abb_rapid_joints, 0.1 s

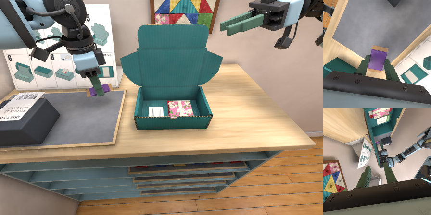R joints 130 49 -71 74 149 -76 123, 595 -194 1093, 0 95 -32, -100 2 5, 36. L joints 151 31 -108 86 -68 88 -14, 574 183 932, 0 0 -100, 90 43 0, 41. Torso joints 280. Base. Head -3 46. Camera 232 -4 1182, 70 -4 -72, -5 -100 0
T_ROB_R: MoveAbsJ [129.5,48.7,-71.0,73.7,149.0,-75.9,123.2], vmax, fine, tool0;
T_ROB_R: g_MoveTo 36.0;
T_ROB_L: MoveAbsJ [151.2,31.5,-108.3,85.8,-67.6,88.2,-14.4], vmax, fine, tool0;
T_ROB_L: g_MoveTo 41.4;
Set_torso [280.2];
Set_base [0.0,0.0,0.0];
Set_head [-2.9,45.8];

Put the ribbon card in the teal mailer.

T_ROB_R: MoveAbsJ [129.7,48.6,-71.0,73.6,149.0,-76.0,123.3], vmax, fine, tool0;
T_ROB_L: MoveAbsJ [152.9,31.2,-107.1,89.4,-66.4,88.7,-16.0], vmax, fine, tool0;
T_ROB_L: g_MoveTo 38.4;
Set_torso [279.0];
Set_base [0.0,-0.1,0.0];
